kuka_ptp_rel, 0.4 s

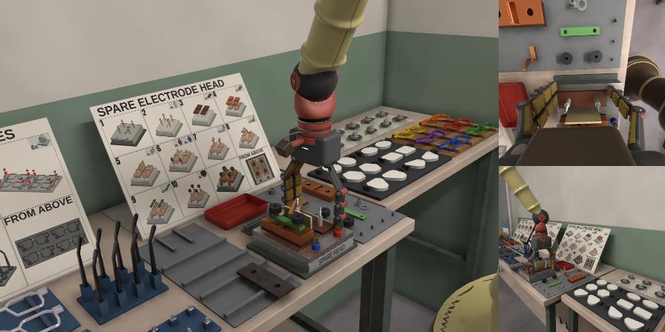R joints -5 25 34 87 0 34 69, 607 48 872, 0 0 -100, -90 -43 0, 105. Torso joints 259. Base. Camera -192 401 1342, 89 -25 -38, -29 -96 -5

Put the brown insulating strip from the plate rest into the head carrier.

GRIP(119.6)
